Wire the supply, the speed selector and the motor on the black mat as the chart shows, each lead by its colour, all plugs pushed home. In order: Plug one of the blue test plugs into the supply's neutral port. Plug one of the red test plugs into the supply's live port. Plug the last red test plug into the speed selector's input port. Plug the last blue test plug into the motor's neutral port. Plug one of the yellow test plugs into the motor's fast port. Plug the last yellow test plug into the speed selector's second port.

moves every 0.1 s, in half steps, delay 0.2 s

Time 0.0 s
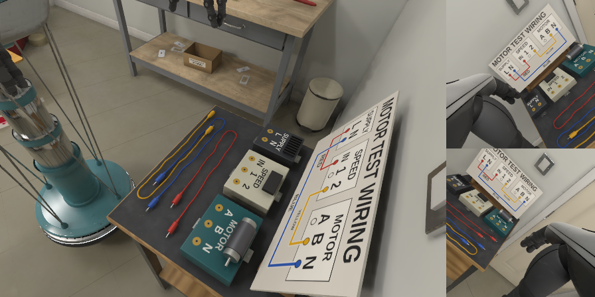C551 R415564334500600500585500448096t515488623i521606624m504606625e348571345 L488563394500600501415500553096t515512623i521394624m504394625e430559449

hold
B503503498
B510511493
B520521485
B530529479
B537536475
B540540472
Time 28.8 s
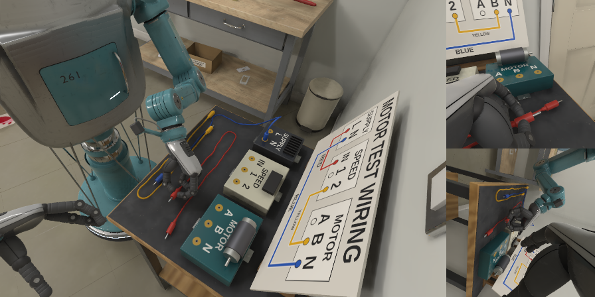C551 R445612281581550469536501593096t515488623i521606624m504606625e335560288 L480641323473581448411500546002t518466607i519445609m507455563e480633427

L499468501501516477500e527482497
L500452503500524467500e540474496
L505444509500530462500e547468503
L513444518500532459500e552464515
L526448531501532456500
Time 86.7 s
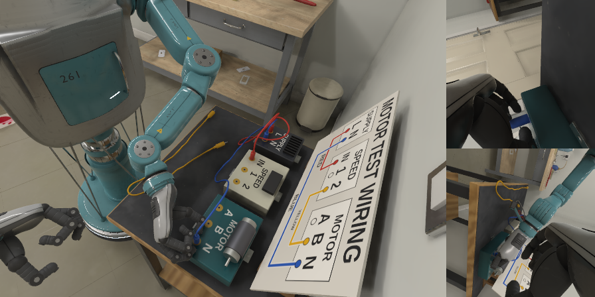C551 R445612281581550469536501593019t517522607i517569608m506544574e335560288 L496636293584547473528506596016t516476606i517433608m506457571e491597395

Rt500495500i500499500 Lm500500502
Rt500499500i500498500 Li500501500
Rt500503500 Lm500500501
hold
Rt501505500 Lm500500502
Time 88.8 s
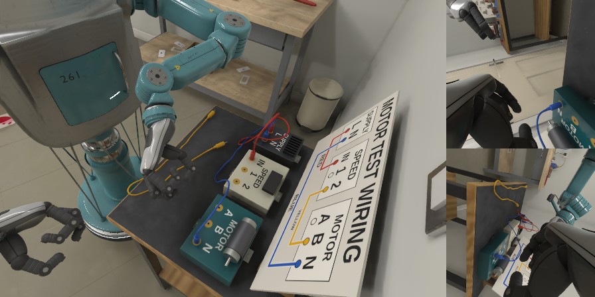C551 R447612286578554468540495591011t517528606i518565608m506544574e336559288 L489607320564558450562500579012t517472606i517434608m506456574e516576422

R553506611545532516500 L558476623510526508500
R556510611547534516500 L562484625510524508500
R556512611547534516500e596508480 L561484620507522507500
R553510614546534515500e608516488 L558480617507520507500e470500639
R551506616548534513500e614520494 L558478617507520507500
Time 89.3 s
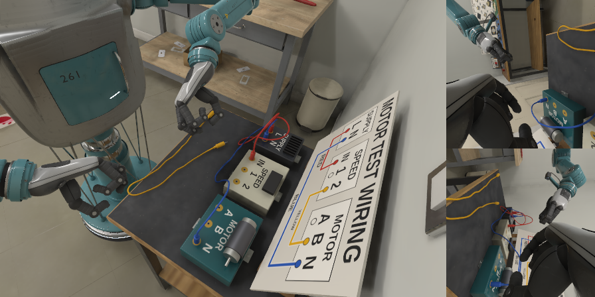C551 R459615312561574473565472571011t517528606i518565608m506544574e356556283 L502601349549565442577498563012t517472606i517434608m506456574e518564463

R550504614549534515500 L560480619504518504500
R550508614549534515500 L561492623500508500500
R550516614549534515500e628546527 L564510626496496498500
R552526613547534516500e627556541 L565522622492486494500
R553532611546534515500e621566555 L563526619488480490500
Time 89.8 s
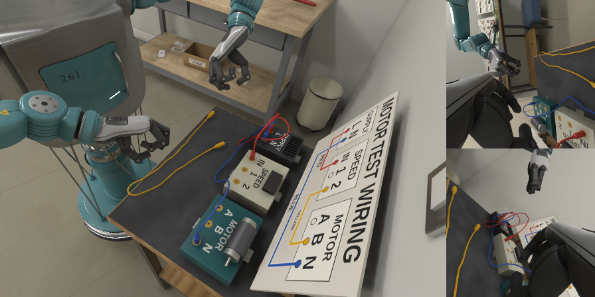C551 R474618346541591496589461525011t517528606i518565608m506544574e389563286 L518598385540567438584499554012t517472606i517434608m506456574e504568494

R553536611548534513500e606576566 L557528619486476488500
R552538610549536515500e593582575 L554528618488476490500e406514567
R550538608547536516500e580584584 L553526611488478490500e420522549
R551536606546534515500e565580589 L551522597489480491500e433524534
R549534607546534515500e552578596 L538518574493484493500
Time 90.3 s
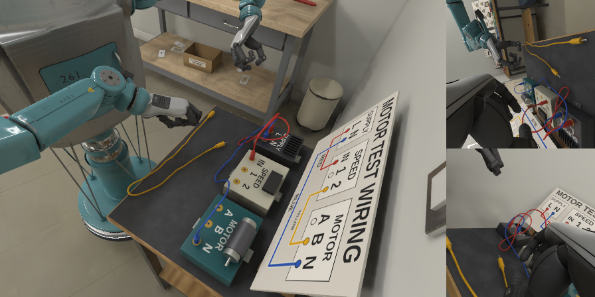C551 R486627375531592523595473483011t517528606i518565608m506544574e417583304 L533604414557556440573499568012t517472606i517434608m506456574e480572514

R546538604545532513500e531600602 L522514548496490496500
R539544584535526509500e510598591 L509508522
R527546556524518505500e500570568 L503502506499498499500
R516538526511510503500e494544538
R505530506e489530515
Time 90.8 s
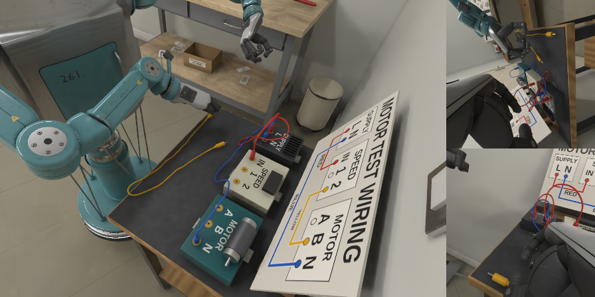C551 R498638403530581550587499450011t517528606i518565608m506544574e425605329 L541607428565549443566500575012t517472606i517434608m506456574e473575517

R501518499501500499500
hold
hold
hold
R501508501
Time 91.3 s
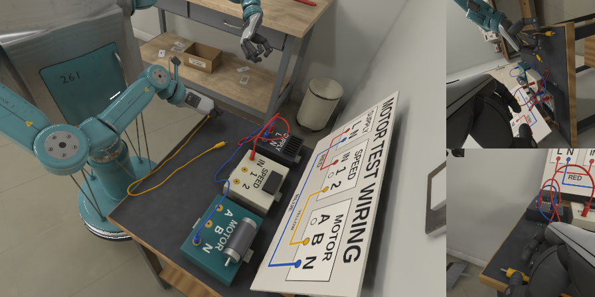C551 R499642404530580551586500449011t517528606i518565608m506544574e423609331 L541607428566549443566500575012t517472606i517434608m506456574e473575517

R503516503
R504524504e491520514
R506528503e484530518
R503524503e485524513
R500518500
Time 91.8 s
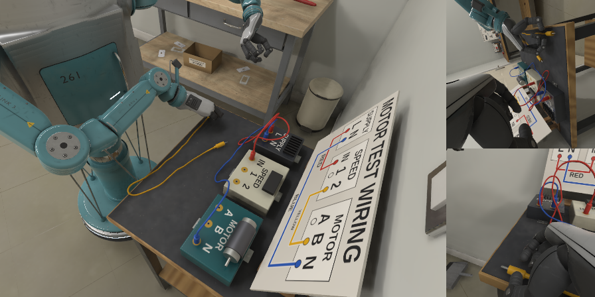C551 R500647404530581551586500449011t517528606i518565608m506544574e421613333 L541607428566549443566500575012t517472606i517434608m506456574e473575517

hold
R499504499
Rm500500501
hold
Rt500502500i500497500
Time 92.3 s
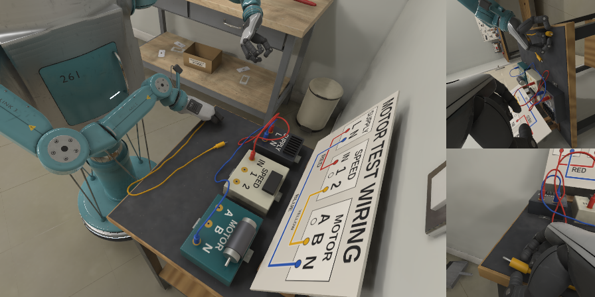C551 R500649404530580551586500449011t517528606i518565608m506544573e420615334 L541607428566549443566500575012t517472606i517434608m506456574e473575517

Rt500505500i500495500
R500502500
Ri500495500
R500502500t500502500i500495500
Ri501495500
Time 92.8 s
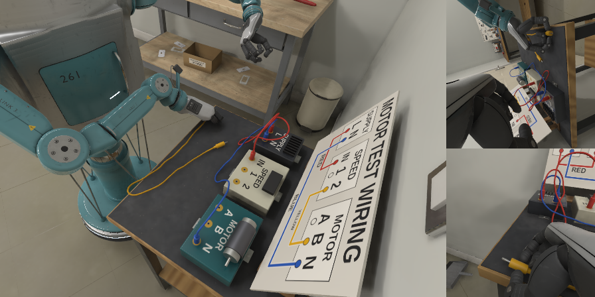C551 R500649404531580551586500449004t517533606i518561608m506544574e420615334 L541607428566549443566500575012t517472606i517434608m506456574e473575517

Rt500497500i500497500
Rt501503498i501495497m500500499
Rt502510495i502491494m500500497
Rt502515493i503488492
Rt501509496i502492496m500500497
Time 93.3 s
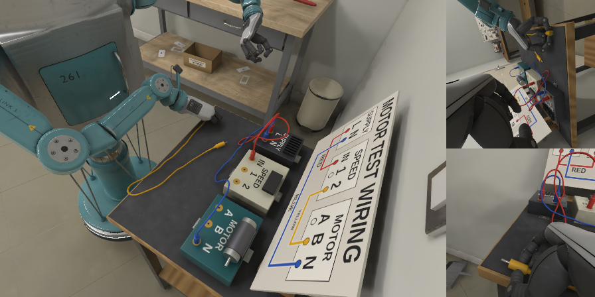C551 R500649404530581551586500449002t518534606i519557607m506544572e420615334 L541607428566549443566500575012t517472606i517434608m506456574e473575517

Rt501509496i502491496m500500497
Rm500500497
Rt500505498i500494497m500500497
Rm500500497
Rm500500497
